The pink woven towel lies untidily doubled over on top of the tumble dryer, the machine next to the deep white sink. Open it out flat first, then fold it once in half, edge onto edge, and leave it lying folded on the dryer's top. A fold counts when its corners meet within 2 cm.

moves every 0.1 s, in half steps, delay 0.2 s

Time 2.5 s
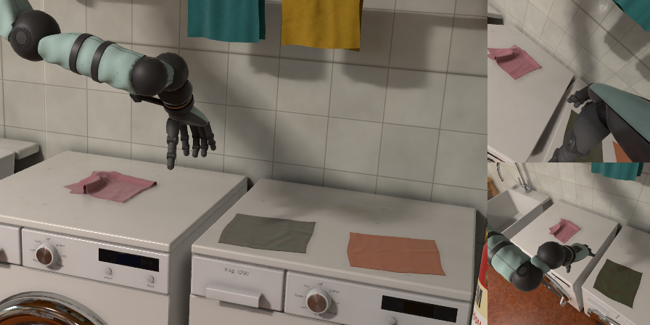C515 R471604638500600500530500595096t515488623i526605624m505606625r484606622l460602603e401538610

hold
B500496500
B501486500
B503472500
B504459500
B504449500
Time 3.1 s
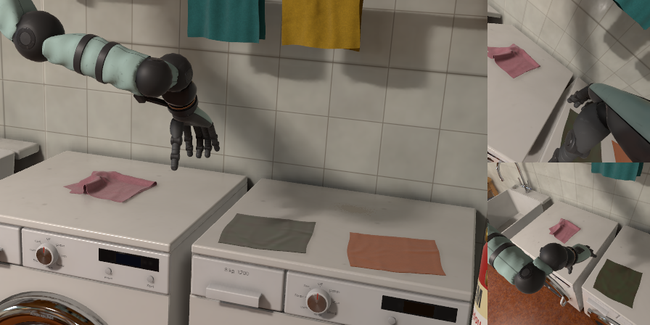C515 R477605637500600500530500595096t515488623i526605624m505606625r484606622l460602603e407539609

B505443500
B505441500
B505443500
B505449500
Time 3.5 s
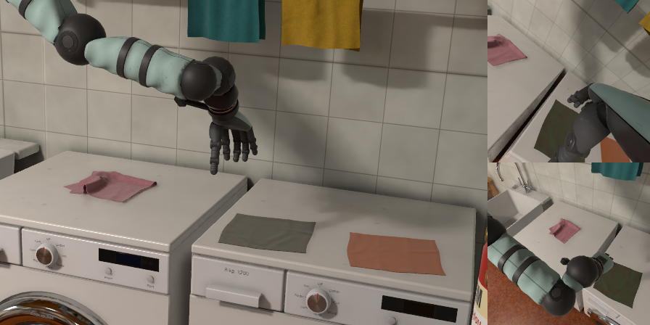C515 R505604631500600500530500595096t515488623i526605624m505606625r484606622l460602603e431538604

B504458500
B502469500
B501482500
hold
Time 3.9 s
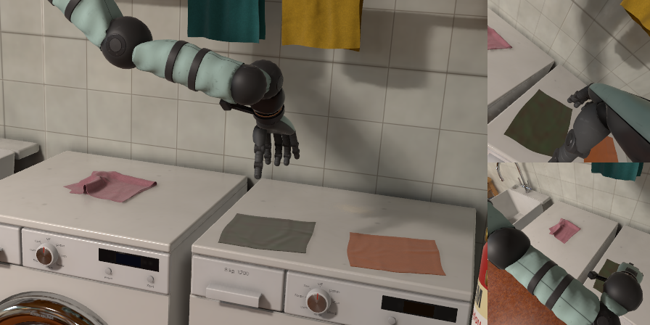C515 R522604627500600500530500595096t515488623i526605624m505606625r484606622l460602603e450538599

hold
hold
hold
hold
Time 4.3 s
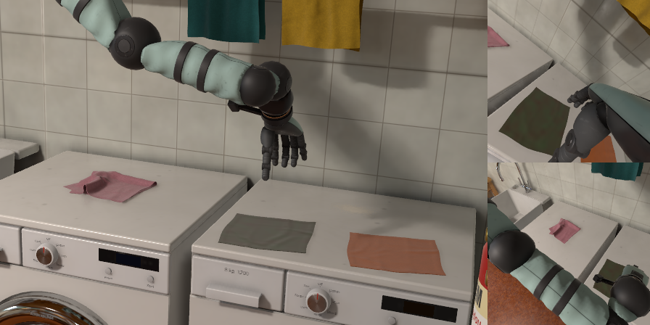C515 R522605627500600500530500595096t515488623i526605624m505606625r484606622l460602603e451538599

hold
R500508500e500508500
R500524500e500524500
R500536500e500536500
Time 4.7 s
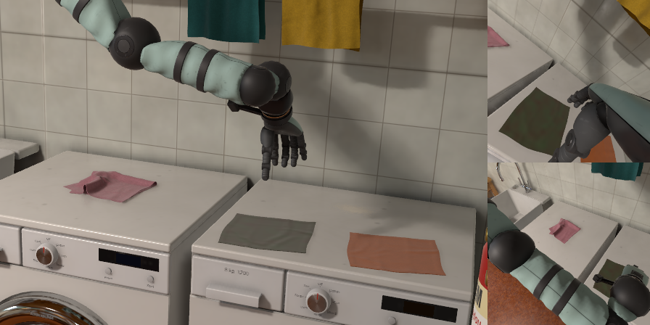C515 R522605627500600500530500595096t515488623i526605624m505606625r484606622l460602603e451539599

R500538500e500540500
R500530500e500534500
R500516500e500518500
hold
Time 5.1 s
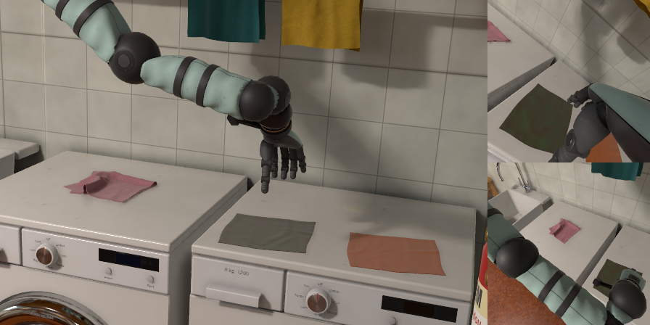C515 R522613627500600500530500595096t515488623i526605624m505606625r484606622l460602603e451547599

hold
hold
hold
hold
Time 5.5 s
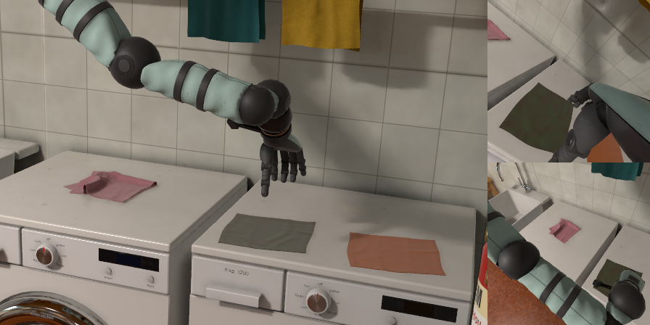C515 R522613627500600500530500595096t515488623i526605624m505606625r484606622l460602603e451548599

Rr500495501
Rr502472499l503485506
Rr505441477l510455501
Rr504442451l513438476
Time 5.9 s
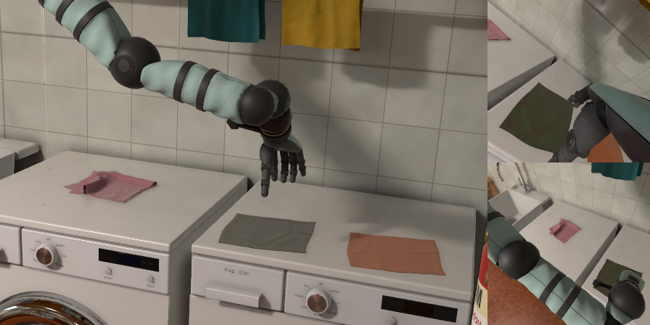C515 R522614627500600500530500595096t515488623i526605624m505606625r485597623l461599605e451548599

Rr502467452l509455453
Rr500492468l503482460
hold
Rr500500495l500499494
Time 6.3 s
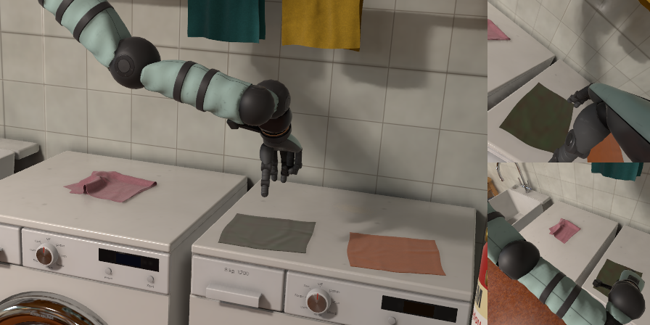C515 R522614627500600500530500595096t515488623i526605624m505606625r489540569l473537565e451548599

R499508516t500501500m500499500l500500496
R496524554499504498500i500499500
R491538586498506496500i500499500
R482540595498506496500t500501500i500499500m500499500
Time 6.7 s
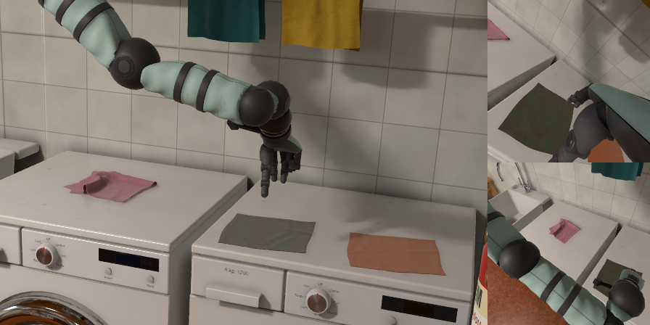C515 R522616632500600500532500595096t515489623i526605625m505606625r489540567l473537560e449550602

R480536592498506496500t500502501i500499501m500498500
R474534588498506496500m500498500
R468532586498508496500t500502501i500498501m500497500
R461528581500508496500m500498500
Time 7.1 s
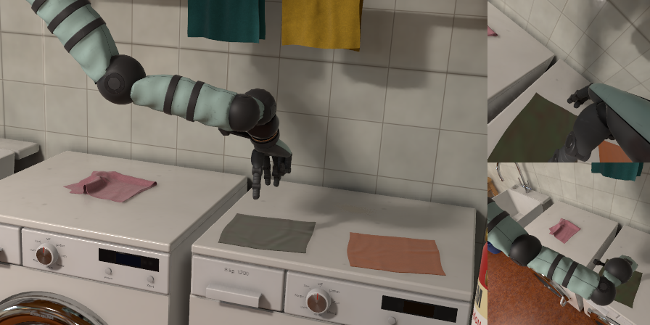C515 R517624653502600498536501593096t515490624i526604625m505604625r489540567l473537560e440561614

R455524578502506495500t500502500i500498500m500498500
R450520573503506496500t500505501i500498500r500500499l500500499
R448518570501506497500t500501500i500501500l500501500
R446514564501506497500t500501500i500499500
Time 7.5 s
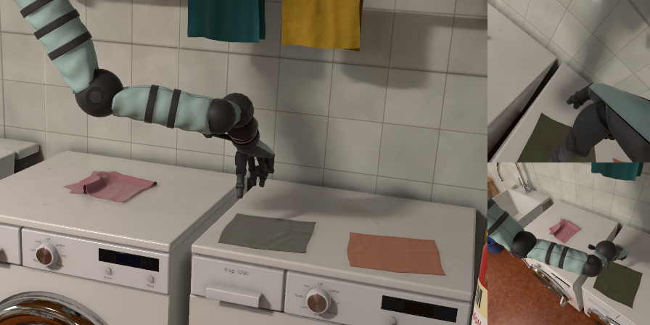C515 R507630670504600498541500591093t515493624i525601626m505602625r489540566l473537560e427569623

R438510559503506496500t500505501i500496501m500497500l500500499
R436508554504506495500t499500500i500499500m500499500l500499500
R433506549503506496500t500501500i500498500m500497500
R432500542503506496500t500503500i500499500
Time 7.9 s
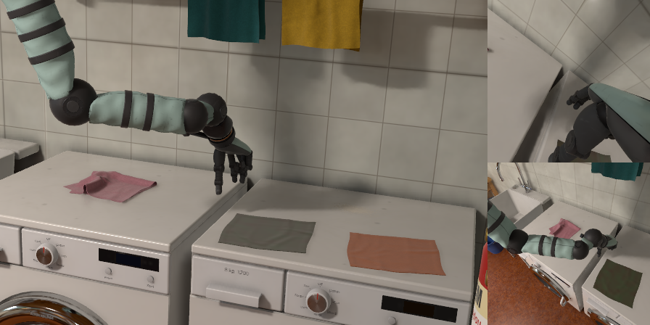C515 R492632685507600500546497589089t515496625i525599626m505600625r489540566l473537559e411575626

R431496536505506497500t500499500i500501500m500499500
R428494531505506497500t500500499i500499499m500498500
R428492526505506497500t500505500i500497500m500496500l500501499
R427488520505506497500t500499500i500501500m500499500l500501500
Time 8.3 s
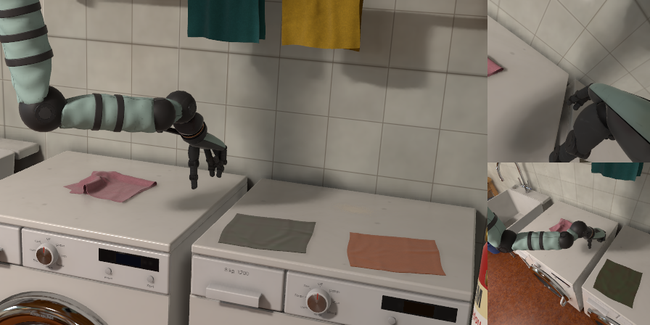C515 R477631693509600502550493586086t515497625i525597626m505598625r489540566l473537559e396579625

R429484515505506497500t500501500i500499500m500498500
R426482509506506499500t500503500i500498500m500498500
R428478504506506499500t500512501i500493501m500494500r500500498l500500498
R429474499507506501500t500499500i500500499m500499500r500500501l500499500
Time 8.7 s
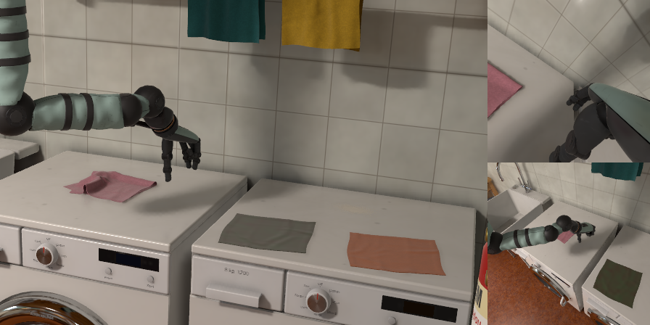C515 R460627696511599506554489584079t515501625i525595626m505594625r489540566l473538559e381579618

R431472493507506501500t500498499i500498499m500499500r500500501
R433470488507506501500t500500499i500501500m500498500r500500501l500500501
R435466484507506501500t500497499i500499500m500499500
R438464481507506501500t500500499i500498500
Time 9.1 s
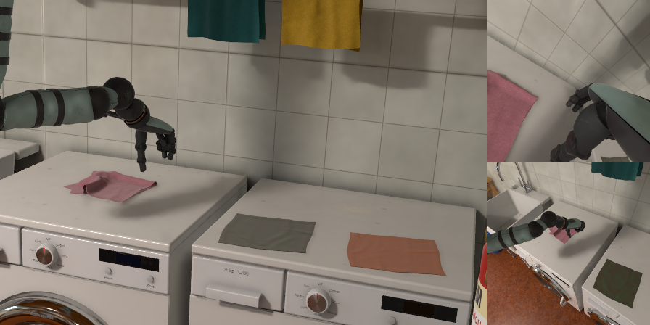C515 R447621695511599510558485580076t515502625i525594625m505592625r489540566l473537559e369578608

R449468479505504502500t500499500
R474482489t500501500
R495496498
hold
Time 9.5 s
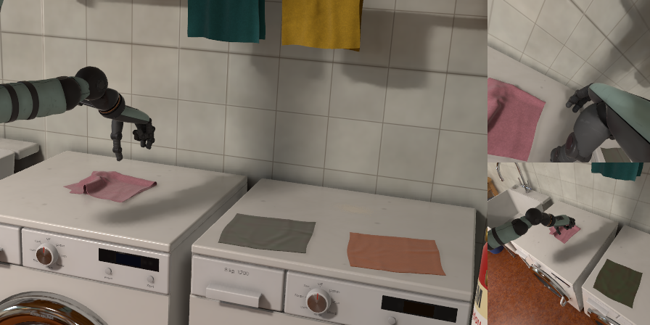C515 R436615691510598514560483578075t515501624i525592625m505592625r489540566l473538559e363575598

hold
hold
hold
R499500503
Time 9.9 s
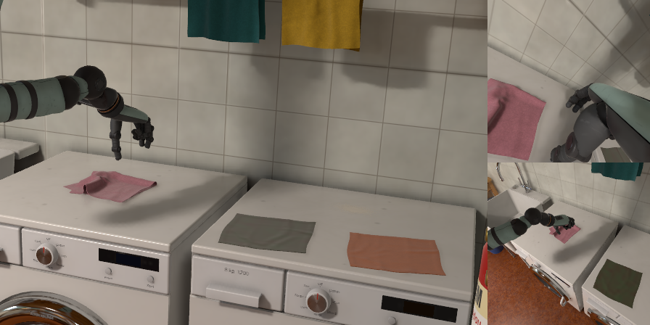C515 R436615691510598514560483578075t515502624i525592625m505592625r489540566l473538559e363575598

hold
hold
hold
R488520520496494502500
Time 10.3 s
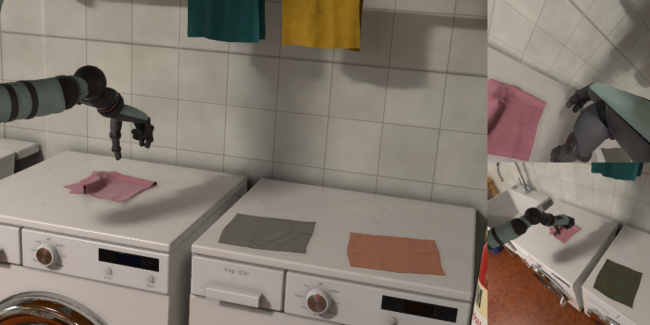C515 R436615691510599514560483578075t515502624i525592625m505592625r489540566l473538559e364575598

R476538540493486504500
R473544548491482505500
R474544545491484505500
R472544546492484506500
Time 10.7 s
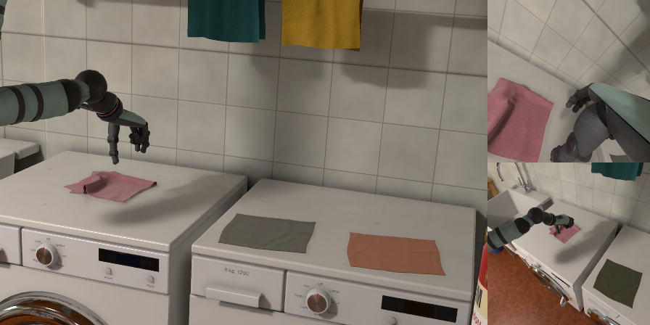C515 R431623699507599509552489585075t515502624i525592625m505592625r489540566l473538559e369576601

R471544544492482506500
R474544545491482505500
R475540542491484505500
R484524526
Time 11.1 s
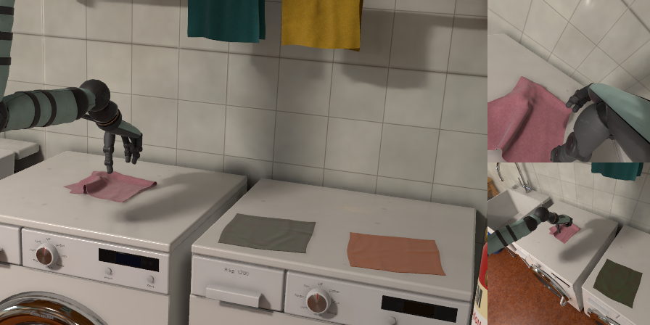C515 R426632708502600504542496591075t515502624i525592625m505592625r489540566l473538559e376578608

R495508507
hold
hold
R500530500
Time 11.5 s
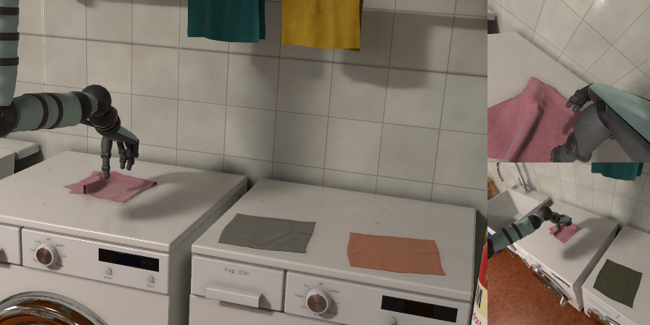C515 R424635711501600502539498592075t515502624i525592625m505592625r489540566l473538559e378579610

R500558500
R500552500
R500532500
R500516500
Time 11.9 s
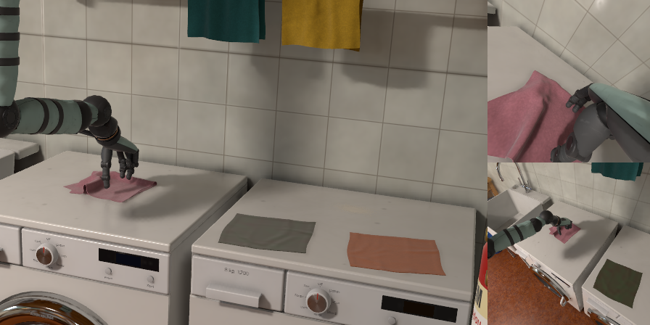C515 R424645711501600502539498592075t515502624i525592625m505592625r489540566l473538559e379579611

hold
hold
hold
R500504500
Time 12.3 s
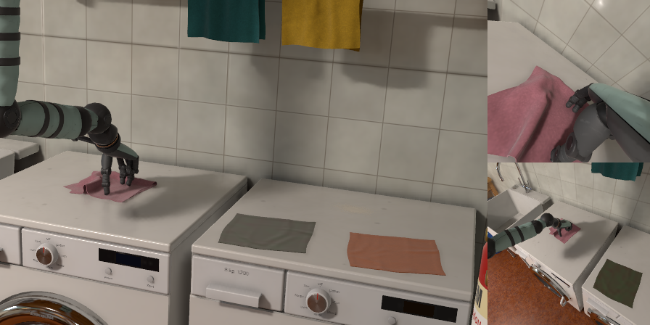C515 R424646711501600502539498592075t515502624i525592625m505592625r489540566l473538559e379579612

R500506500
hold
hold
R493504483
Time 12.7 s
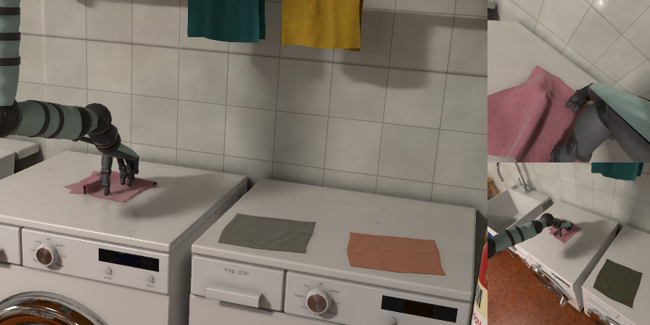C515 R424647711501600502539498592076t515501624i525592625m505592625r489540566l473538559e379579612

R490504467
R486504456t500501500
R483504450
R482504444
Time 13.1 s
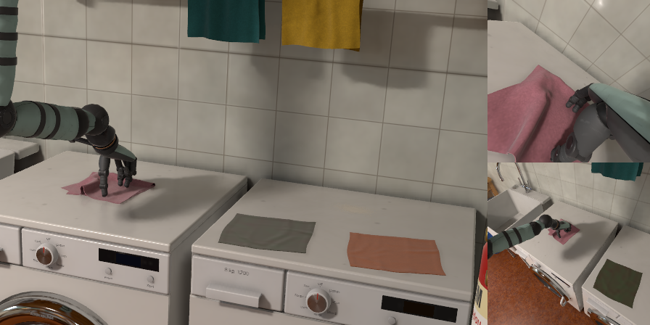C515 R421646705501600502539498592074t515503624i525592625m505592625r489540566l473538559e376578607

R482504444t500499501
R482504448
R484504452
R486504456
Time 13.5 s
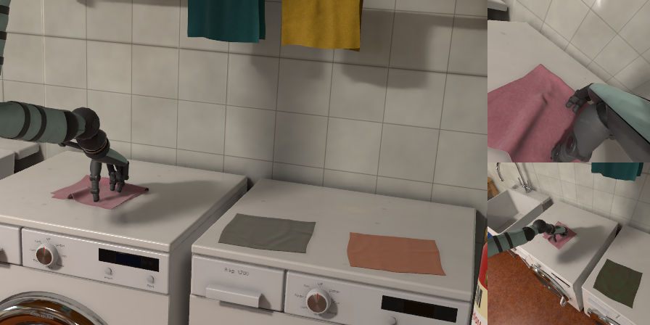C515 R418646695501600502539498592074t515503625i525592625m505592625r489540566l473538559e369576598

R488502464
R493488479t500499499
R495470491t500497499i500498500m500498500
R491458491504498498500t500501499
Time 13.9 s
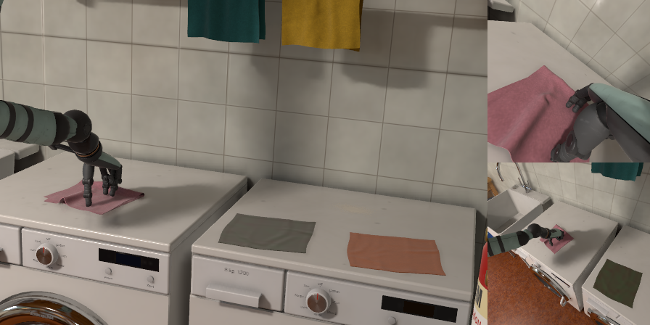C515 R416644687501600502539498592074t515502625i525592625m505592625r489540566l473538559e364574594

R484458482508498498500t500505500i500496500m500496500
R471470466513500495500t500502500i500499500m500499500
R465480459519500493500t500503500i500496500m500496500
R472490467515500494500t500505500i500495500m500495500
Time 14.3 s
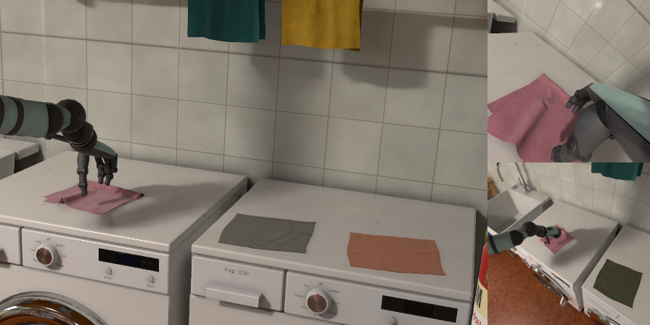C515 R412637684503600508538492592069t515505624i524588625m505589625r489540566l473538559e357570588

R484496486509500495500m500495500
R494496492505500497500t500505500i500495500m500495500
R493496490504500500500t500505500m500496500
R491498491504500498500t500506500i500497500
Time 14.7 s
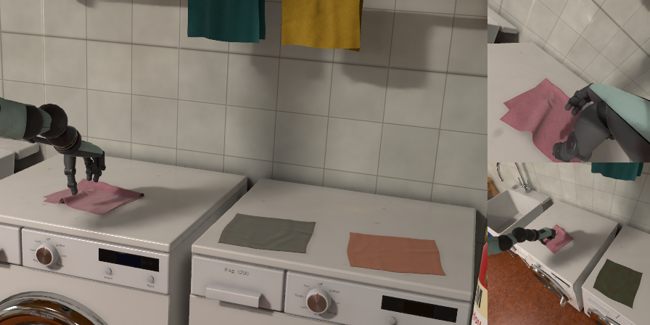C515 R408635679507598516538482591058t515510624i524582625m505582625r489540566l473538559e349565584

R490498489504500498500t501516499i499492500m500493499r500500497l500500498
R492498489504500498500t500501500i500499500m500499500r500500501l500500501
R492498489504500498500m500501500r500500501l500500501
R493500486504500498500l500500501e437490569
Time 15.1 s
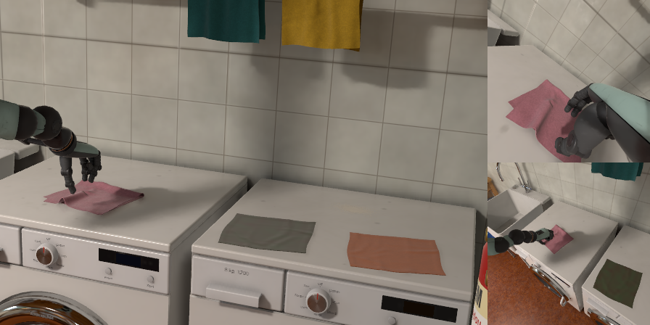C515 R406634676508598519537479590044t516519624i523578625m505578625r489540565l473538559e343563585

R489498492504500500500e432490594
R491496496504500500500t500503500i500497500m500497500e445492606
R495498498t500502500i500499500m500499500e460494613
R498500501502500499500t500512499i500495500m500495500r500500499l500500499e477498607
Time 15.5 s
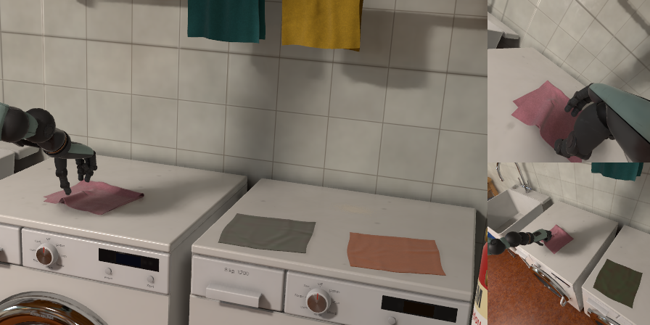C515 R404634675509597522537476590050t515514624i523579625m505580625r489540566l473538560e329560603

Rt500502500i500498500m500499500r500501500l500499500e492500563
R500500500t500503500i500498500m500498500r500501500l500499500
Rt500497500i500499500m500499500r500500501l500500501
hold
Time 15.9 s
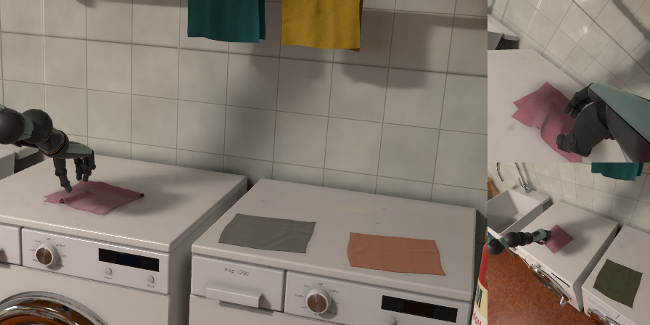C515 R404634675510597523537475590041t515520624i523576625m505576625r489541566l473537559e326560618

hold
hold
hold
hold
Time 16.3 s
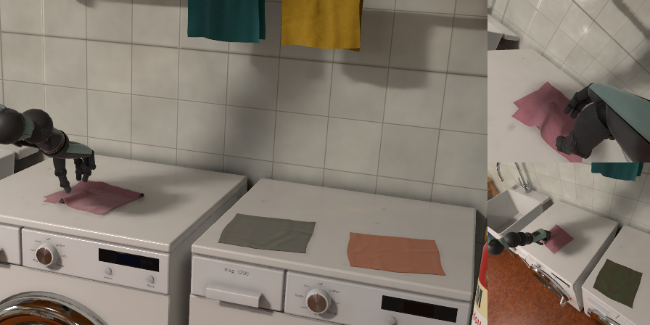C515 R404634675510597522537476590042t515519624i523575625m505575625r489540567l473537560e326560618

hold
hold
B500501500
Re502500478
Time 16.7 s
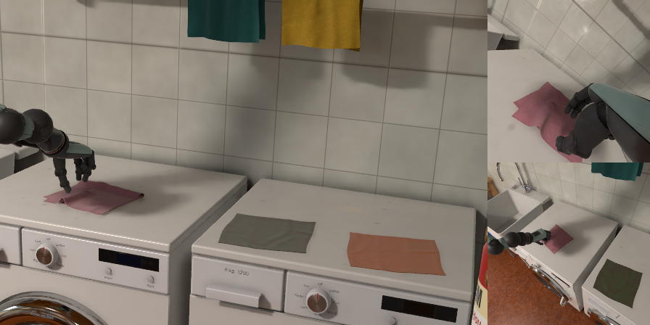C515 R404634675510597522537476590042t515519624i523575625m505575625r489540567l473537560e326560618

Re506500456
R502500499e510502450
Re509502457
hold
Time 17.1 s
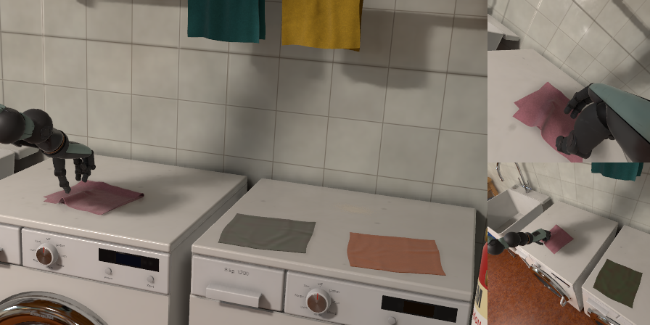C515 R404634675509597522537476590042t515519624i523575625m505575625r489540567l473537560e327560610

Re503500485
R501500502 B499500500
hold
hold
